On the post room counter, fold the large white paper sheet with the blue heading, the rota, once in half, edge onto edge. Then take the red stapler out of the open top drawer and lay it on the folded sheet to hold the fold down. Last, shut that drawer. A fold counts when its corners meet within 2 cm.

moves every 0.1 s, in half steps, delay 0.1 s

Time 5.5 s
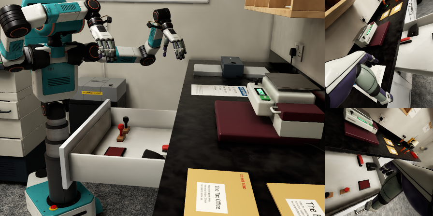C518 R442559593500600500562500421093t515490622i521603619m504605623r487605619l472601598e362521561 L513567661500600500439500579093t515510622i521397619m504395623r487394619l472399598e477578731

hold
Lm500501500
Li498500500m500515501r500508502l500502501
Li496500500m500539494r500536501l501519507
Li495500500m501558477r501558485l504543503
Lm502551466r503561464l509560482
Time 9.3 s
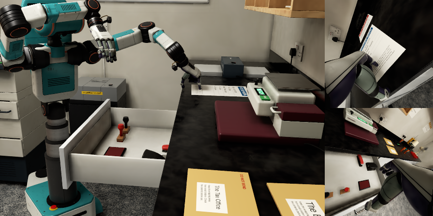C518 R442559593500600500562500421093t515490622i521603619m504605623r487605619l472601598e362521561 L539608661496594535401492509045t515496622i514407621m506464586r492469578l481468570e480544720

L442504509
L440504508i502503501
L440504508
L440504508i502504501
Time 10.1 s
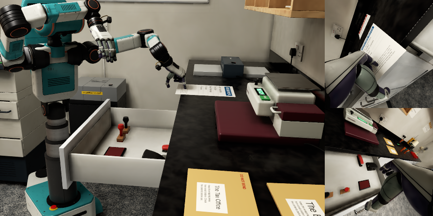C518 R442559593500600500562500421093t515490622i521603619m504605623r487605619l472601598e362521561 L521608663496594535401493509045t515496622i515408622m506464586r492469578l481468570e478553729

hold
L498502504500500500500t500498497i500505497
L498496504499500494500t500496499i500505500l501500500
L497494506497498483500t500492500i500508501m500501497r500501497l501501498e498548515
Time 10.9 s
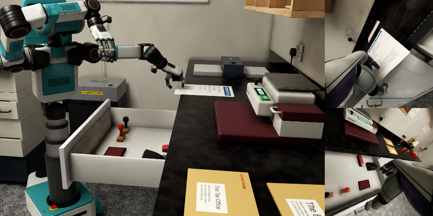C518 R443559593500600500562500421093t515490622i521603619m504605623r487605619l472601598e362521561 L521608664520593531402519507028t516485620i516420621m506466583r492469575l483469567e476579733

L496506509495496461500t500499487i499496492e482544513
L497508506496496463500t500498492i500501493e486532511
L500508504495498464500t501495494i501504492e486522508
L500506504493498465500t501495497i501504493e489510509
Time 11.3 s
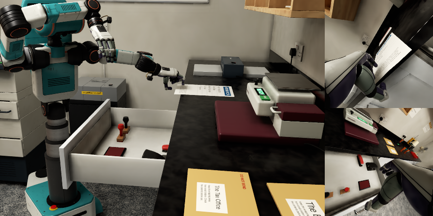C518 R443559593500600500562500421093t515490622i521603619m504605623r487605619l472601598e362521561 L522610665545585528411546504030t516485608i515418610m506464587r492468578l482468570e473587735

L500506504493496465500t501495497i501505495
L504506502492496467500t501495498i501505498
L507506500491494468500t500496498i500505499
L507506500492494467500t500496499i500505500
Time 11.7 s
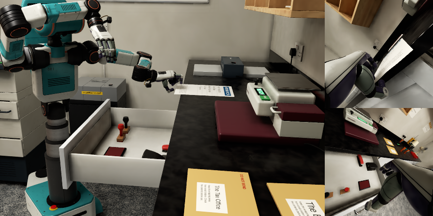C518 R442559593500600500562500421093t515490622i521603619m504605623r487605619l472601598e362521561 L523611666564572525426567497020t517479605i517424605m506464587r492468578l482468570e472588736

L506504499492496467500t500495499i500505500
L506506499491496468500i501505500
L507506500491496468500t501497500i501505500
L504506500495496475500t501498500i501505500
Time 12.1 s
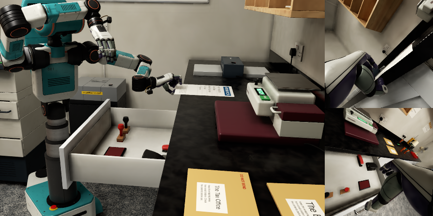C518 R442559593500600500562500421093t515490622i521603619m504605623r487605619l472601598e362521561 L525611665579556524444582490013t517474604i517430605m506464587r492468578l482468570e471595734

Li500504500e492524498
Lt500498500
Lt499501499i500501499
Lt500498499i501504498m500501498r500501498l501500499
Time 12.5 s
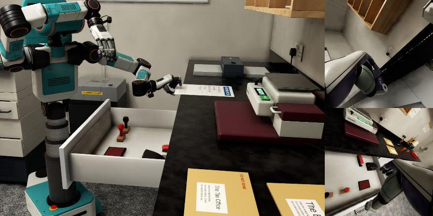C518 R442559593500600500562500421093t515490622i521603619m504605623r487605619l472601598e362521561 L526612665582553524449585489009t517473603i518434605m506464586r492468578l482468570e470598733

Lt500499500i500502500m500500501r500501500l500500501
Lt500496501i500504500m500500501
Lt500496501i500504500m500499501
Lt500496500i501505499
Lt500497500i501505499
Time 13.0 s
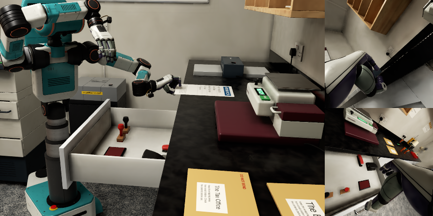C518 R442559593500600500562500421093t515490622i521603619m504605623r487605619l472601598e362521561 L526612665582553524448585489002t517468604i518439604m506464587r492469579l482468571e470598733

Lt500497500i501505499
Lt500497500i500505499
Lt500497500i500505499
Lt500497500i501505499
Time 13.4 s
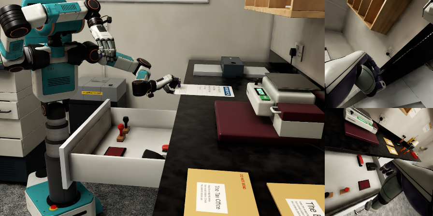C518 R442559593500600500562500421093t515490622i521603619m504605623r487605619l472601598e362521561 L526612665582553524448585489000t517464604i519445603m506464587r492469579l482468571e470598733

Lt500496500i501505499
Lt500496499i501504498
Lt500496499
Lt500499499i500502499
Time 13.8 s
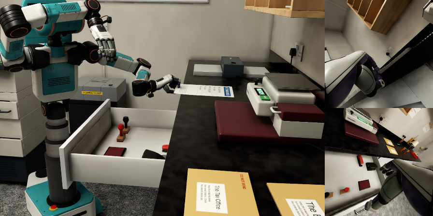C518 R442559593500600500562500421093t515490622i521603619m504605623r487605619l472601598e362521561 L526611665582553524448585489000t517462605i520447603m506464587r492469579l482468571e470598733

Lt501498498i501504497m500501499r500500498l501500499
Lt501495496i501506495m500502496r500501496l501501497
Lt501493495i501507494l502501496
L500480500499500503500t501493496i501507495m500502496r500501496l502501496e498500504
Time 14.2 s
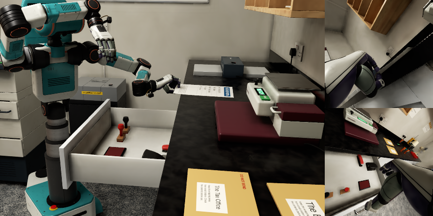C518 R442559593500600500562500421093t515490622i521603619m504605623r487605619l472601598e362521561 L526611665582553524448585489000t517462604i520448602m506465584r492470576l482469568e470598733

L503452501501500509500m500502496r500501496l502500496e496502505
L506432499502500515500m500502496r500501496l501501496e494512501
L511426498503500517500m500501496r500501496l501501496e495524491
L518416499503500517500m500501496r500501496l501501496e509510481
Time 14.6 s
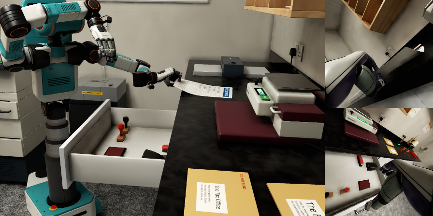C518 R442558593500600500562500421093t515490622i521603619m504605623r487605619l472601598e362521561 L527599665576560525440580490000t517461603i520448602m507467579r492471572l484470563e469601733

L526408496502500520500m500501496r500501496e529480474
L530400496502500520500m500501496r500501496l500500498e541452471
L533398497502500520500m500501496r500501496l500500498e543440467
L531406498503500521500m500500496r500500496l500499499e540434469
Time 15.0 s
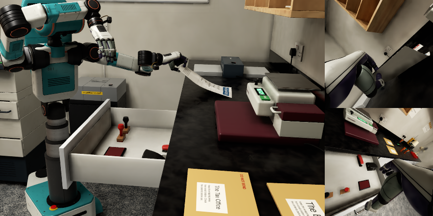C518 R442559593500600500562500421093t515490622i521603619m504605623r487605619l472601598e362521561 L533579664566571526429570491000t517461603i520448602m507468574r492472568l484470559e477593726

L527420498502500522500l500499499e533444469
L522430498500500523500m500499498r500500497l500499499
L520440498501502521500m500499498
L517452497500502519500r500500497
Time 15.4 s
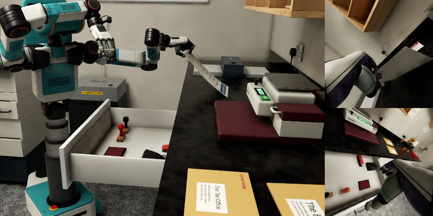C518 R442559593500600500562500421093t515490622i521603619m504605623r487605619l472601598e362521561 L538563664553581527418556492000t517461603i520448603m507468571r492472565l483469557e483584717

L514458496500502516500e516462476
L512458497500502516500r499499498e511434498
L513458502500500516500e506428503
L513462502500500516500e504434502
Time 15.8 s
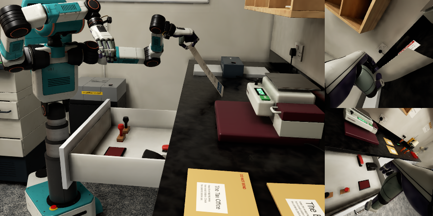C518 R442558593500600500562500421093t515490622i521603619m504605623r487605619l472601598e362521561 L541555663541587527411545494000t517461603i520448603m507467570r492472564l483469557e486573714

L514464501499502517500e501438502
Re500498500 L513464499499502517500e500444496
Re501498502 L512462500499500517500e500442488
L513460499499500522500e497438483
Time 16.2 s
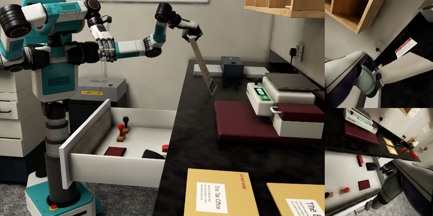C518 R442559593500600500562500421093t515490622i521603619m504605623r487605619l472601598e362521561 L543548663529592527405532494000t517461603i520448603m507467570r492471564l483469556e487560712

L517456497498502524500e497436479
L517458497499506522500e497448476
L514468492500516516500e500466477
L512480486502526511500e501484486
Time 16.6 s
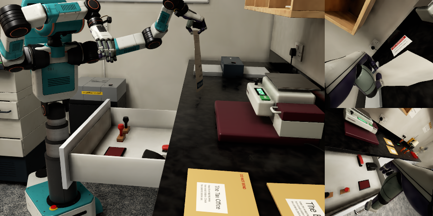C518 R442559593500600500562500421093t515490622i521603619m504605623r487605619l472601598e362521561 L546539661515596525401516500000t517461603i520448603m507467570r492471564l483469556e486549707

L512490481500532504500e498496501
L511496479500536500500
L509498481500538500500
L509498481500538500500
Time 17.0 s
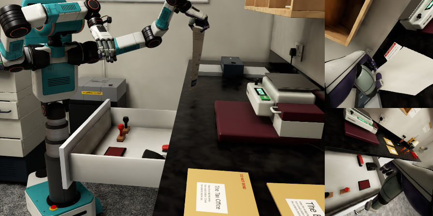C518 R442559593500600500562500421093t515490622i521603619m504605623r487605619l472601598e362521561 L549538657519596522404513526000t517461603i520448603m507467570r492471564l483469556e486549707

L511498479500538500500
L511498479500538500500
L511498479500538500500
L512500481500536500500
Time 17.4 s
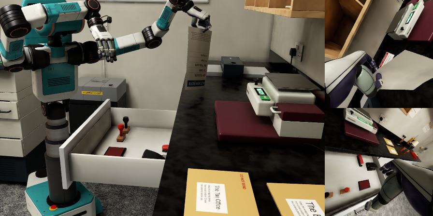C518 R442559593500600500562500421093t515490622i521603619m504605623r487605619l472601598e362521561 L552538652524596516416512552000t517461603i520448603m507467570r492471564l483469556e486549708

L509498481498536501500
L509498481498538501500
L511498479500538500500
L511500479500538500500
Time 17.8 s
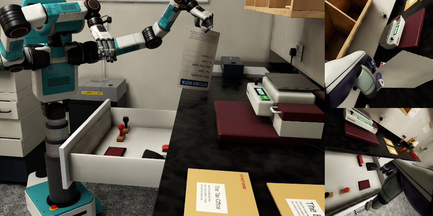C518 R442559593500600500562500421093t515490622i521603619m504605623r487605619l472601598e362521561 L555538647527596509434512574000t517461603i520448603m507467570r492471564l483469556e487549706

L511498479500538500500
L512498481500536500500
L511498479500536500500
L511500479499536498500
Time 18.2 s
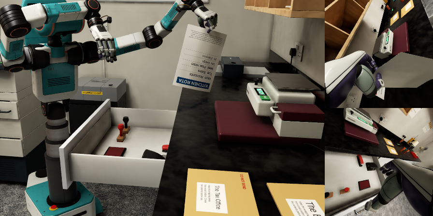C518 R442559593500600500562500421093t515490622i521603619m504605623r487605619l472601598e362521561 L557538643528596502454512588000t516461603i520448603m507467570r492471564l483469556e487548703

L510502478497532499500
L508504479496522500500
L504510479495510499500e503500494
L502516476493502500500e501510506
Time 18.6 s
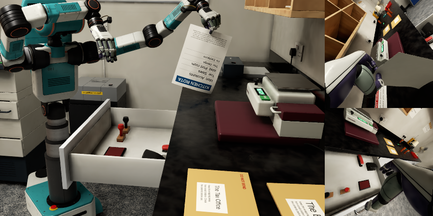C518 R443559593500600500562500421093t515490622i521603619m504605623r487605619l472601598e363521561 L559539637528596493473515595000t516461603i520448602m507467570r492471564l483469556e488547697

L501516474492500498500
L502516471490500499500
L501516469487500498500
L501516469486500499500
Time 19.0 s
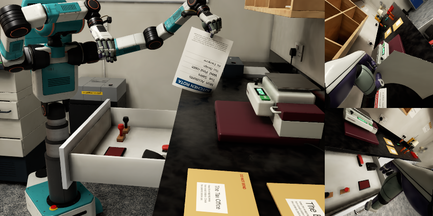C518 R442559593500600500562500421093t515490622i521603619m504605623r487605619l472601598e362521561 L560543630529595486473522594000t516461603i520448602m507467570r492471564l483469556e489550698

L502516471486500499500
L503518470483500499500
L503526473477500497500
L502532476470500497500
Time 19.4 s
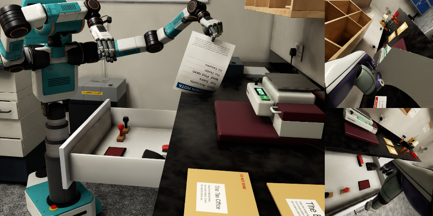C518 R442559593500600500562500421093t515490622i521603619m504605623r487605619l472601598e362521561 L560548623530592474473535590000t516461603i520448602m507467570r492471564l483469556e489556700

L501536478466502497500
L500528484473502497500
L499512494487500498500
hold
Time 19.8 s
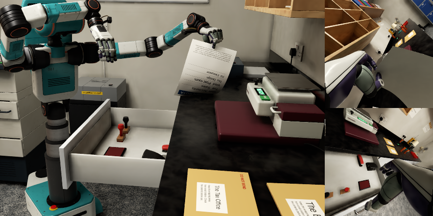C518 R443559593500600500562500421093t515490622i521603619m504605623r487605619l472601598e362521561 L561553619532585457475551582000t516461603i520448602m507467570r492471564l483469556e488563707

hold
L500500500
hold
hold
L499522498484500500500
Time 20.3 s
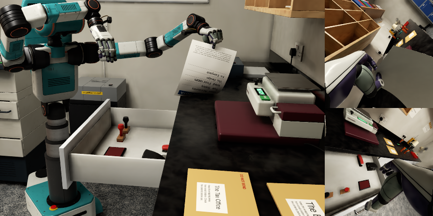C518 R443559593500600500562500421093t515490622i521603619m504605623r487605619l472601598e362521561 L561553619532585457474551582000t516461603i520448602m507467570r492471564l483469556e488563707

L499546498468502498500
L499558503463502496500
L496556505465500495500
L497556502468500498500
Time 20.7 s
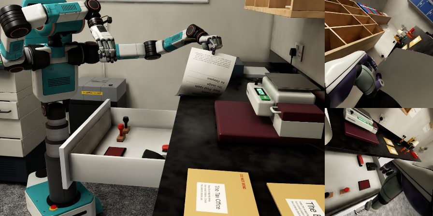C518 R442559593500600500562500421093t515490622i521603619m504605623r487605619l472601598e362521561 L561561618532575442476565572000t517461603i520448602m507467570r492471564l483469556e486569716

R501500497 L499560503471502498500
R502500499 L501554506478500499500
L501542506484500500500
L498534504487500498500
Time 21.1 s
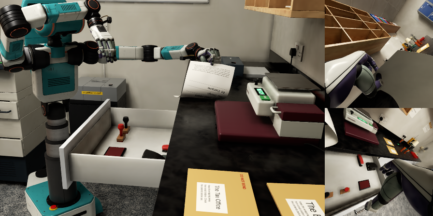C518 R443559593500600500562500421093t515490622i521603619m504605623r487605619l472601598e362521561 L561573619534561429477579556000t517461604i520448602m507467570r492471564l483469556e483575722

R500500500 L498534504487500498500
R498500501 L495540512488502500500
L495552519488502500500
L498552529e479572503
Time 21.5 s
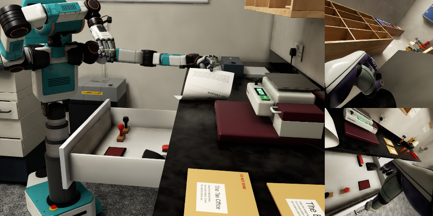C518 R442559593500600500562500421093t515490622i521603619m504605623r487605619l472601598e362521561 L560582621534553422477585548000t517461604i520448602m507467570r492471564l483469556e480587723

R500498500 L498546536497500499500
L496540540
L495538538e477542512
L497528527e481536504
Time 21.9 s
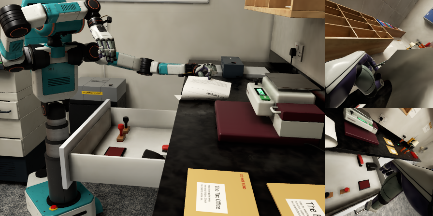C518 R442559593500600500562500421093t515490622i521603619m504605623r487605619l472601598e362521561 L560592629535551421478586546000t517461604i520448602m507467570r492471564l483469556e475598726

Le493516500
hold
hold
hold
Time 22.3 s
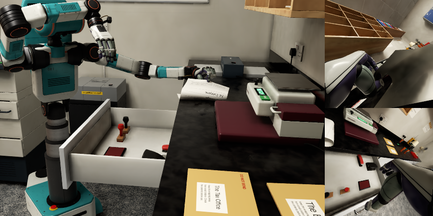C518 R442559593500600500562500421093t515490622i521603619m504605623r487605619l472601598e362521561 L560595631534551421478586546000t517461604i520448602m507467570r492471564l483469556e474600726

hold
hold
L489506502510500501500
L481512504517500501500e495476524
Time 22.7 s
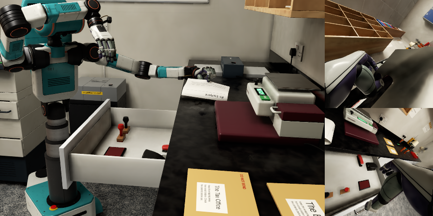C518 R443559593500600500562500421093t515490622i521603619m504605623r487605619l472601598e362521561 L560595631534552421478586546000t517461604i520448602m507467570r492471564l483469556e474598727

L478512506520500502500e495476524
L480514505520500502500e497472523
L480514505522500501500e499466522
L479514503522502501500e500464519
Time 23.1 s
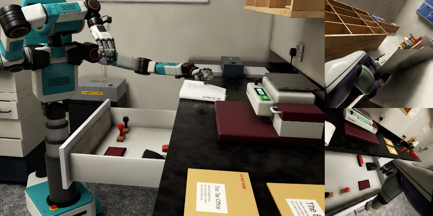C518 R443559593500600500562500421093t515490622i521603619m504605623r487605619l472601598e362521561 L555599632533563430476577559000t517461604i520448602m507467570r492471564l483469556e473592732

L479514503520502502500e500458519
L481514504519500500500e500454519
L488508503512500500500
hold
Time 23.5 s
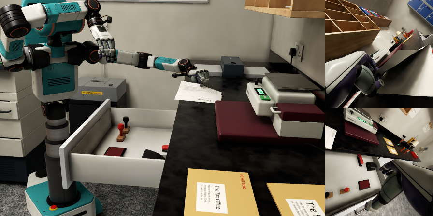C518 R442559593500600500562500421093t515490622i521603619m504605623r487605619l472601598e362521561 L551603634533573440476568570000t516461603i520448602m507467570r492471564l483469556e473584736

L500498500
hold
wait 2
L498498501
hold
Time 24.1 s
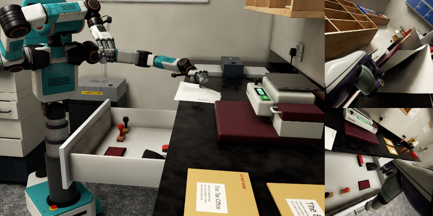C518 R443559593500600500562500421093t515490622i521603619m504605623r487605619l472601598e362521561 L551603633533573440476567570000t516461603i520448602m507467570r492471564l483469556e473584736

hold
hold
L500500500
hold
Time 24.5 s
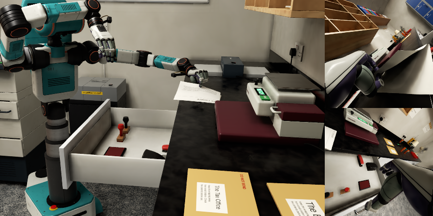C518 R443559593500600500562500421093t515490622i521603619m504605623r487605619l472601598e363521561 L551603634533573440476568570000t516461603i520448602m507467570r492471564l483469556e473584736

R516508507498494497500 L504500500503498501500
R548526518497480490500 L516502500510494501500
R570540524495472487500 L525506499513492502500
R575542525494470485500 L527506498513492502500
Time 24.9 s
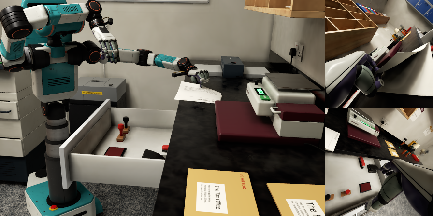C518 R450562595504600498569496428093t515490622i521603619m504605623r487605619l472602598e367525561 L553603634534576445474564572000t516461603i520448602m507467570r492471564l483469556e475578734

R571538525493470483500e522518501 L521504504517494501500e514460485
R563534523494472485500e529530502 L511504507522496501500e506480490
R557532522495476487500 L504508507523498503500
R563536521496476486500 L502512503528500504500
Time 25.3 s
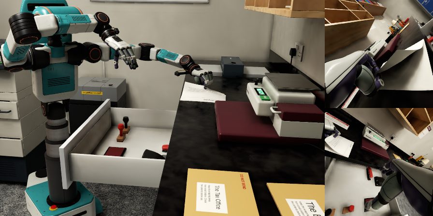C518 R465570600515599496582485444093t515490622i521603619m504605623r487605619l472602598e375531562 L557605635534583457470553579000t516461604i520448602m507467570r492471564l483469556e478573732

R572538523494472485500 L500512504534498506500
R574540523493468483500 L500510504535498505500
R574542523494468482500 L501510502535500505500
R574542523494470482500 L500510500533500504500
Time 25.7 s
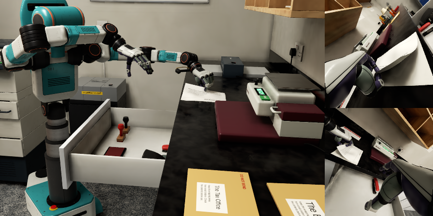C518 R481579605526596495589474464093t515490622i521603619m504605623r487605619l472602598e382540563 L557608636531593478468532589000t516461604i520448602m507467570r492471564l483469556e481580725

R575542525493470483500 L500510500530498503500
R575542525493468483500 L498510501523500503500t502495497i501505497m500500502r500500501l500500502
R575542525494468482500e535562516 L497508499513500502500t501496498i500501499m500499510r500500505l501501505
R576542522494470482500e536568521 L497510502510500501500t501501500i499494502m500497513r500498510l500499511
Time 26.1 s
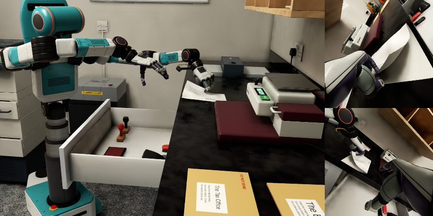C518 R498588610538592498592462487093t515490622i521603619m504605623r487605619l472602598e390552567 L557610637528596496468514594000t517462604i520447602m507467571r492471565l483469557e483583719

R574542523494470482500e536576525 L495512503513500502500t501499500i499496502m500499507r500499508l500499509
R549528515496480489500e522560517 L495512503515500502500t501501499i499493503m500499503
R518510503499492494500 L495510503514500501500t500500499i499496502m500499503r499499503
L495504503510500501500t500504500i499493502r499499503l500499502
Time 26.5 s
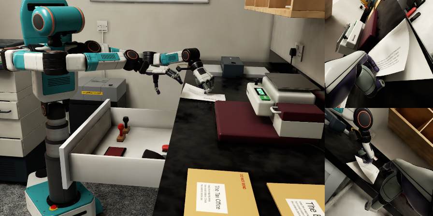C518 R511596615546589503589454505093t515490622i521603619m504605623r487605619l472602598e395563571 L556612638527596505467504594000t517462604i519442604m507465581r492470575l482469566e484584717

R498498501 L494502501508502502500t500504500i499496501l500499502
L497504499507502500500t500505500i499493502m499499503r500499502l500499502
R502500499 L499504498507500500500t500506501i498490502l500500502
R500498500 Lt500507501i498487503l500500502
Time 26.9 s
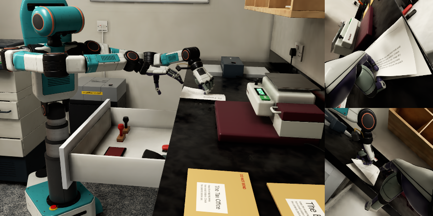C518 R511595615547588503588453505093t515490622i521603619m504605623r487605619l472602598e395563571 L555612638527596511467498595001t518467604i519438603m506464585r491469578l482468568e485584715

Lt500505500i498487503m500500501
Ll500500501
hold
hold
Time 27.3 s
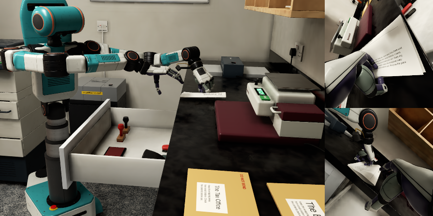C518 R511595615547588503588453505093t515490622i521603619m504605623r487605619l472602598e395563571 L555611638526596512467497594012t518473604i517429604m506464587r491469578l482468570e485584714

hold
Li499496503
R499502498 Li499497503
R506518499
R517538501 Li499498502
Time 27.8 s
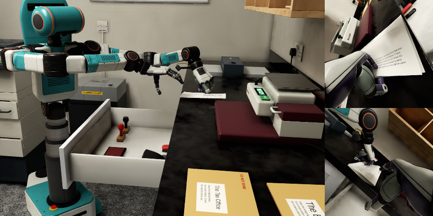C518 R511597614547588503588453505093t515490622i521603619m504605623r487605619l472602598e395564571 L555611638527596512467497594012t518473604i517429605m506464587r491469579l482468570e485584714

R523548503 L500508500
R520546502 Li500499502
R512542500
R503540501e503536505 Li500500502
